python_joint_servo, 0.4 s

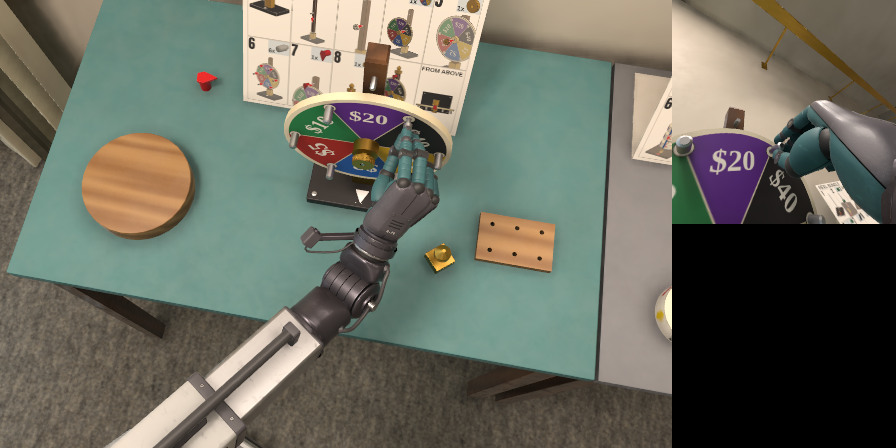R joints 36 76 126 -15 50 55, 720 -390 321, 100 -1 5, -5 -50 86, 2, tips 15 40 122, 24 61 122, 7 52 123, -8 29 64, -17 30 57. Torso joints 703. Base. Camera 315 -360 1131, 31 5 -95, 16 -99 0
arm.servo_j([0.625, 1.327, 0.126, -0.258, 0.868, 0.954])
arm.gripper.move(0.002)
arm.move_thumb(0.015, 0.040, 0.122)
arm.move_index(0.024, 0.061, 0.122)
arm.move_middle(0.007, 0.052, 0.123)
arm.move_ring(-0.008, 0.029, 0.064)
arm.move_little(-0.017, 0.030, 0.057)
torso.move(0.703)
base.move(0.000, 0.000, 0.000)

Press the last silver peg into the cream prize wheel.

arm.servo_j([0.638, 1.354, 0.122, -0.351, 0.795, 1.011])
arm.gripper.move(0.000)
arm.move_thumb(0.017, 0.055, 0.116)
arm.move_index(0.021, 0.048, 0.118)
arm.move_middle(0.006, 0.048, 0.121)
arm.move_ring(-0.008, 0.029, 0.063)
arm.move_little(-0.017, 0.031, 0.058)
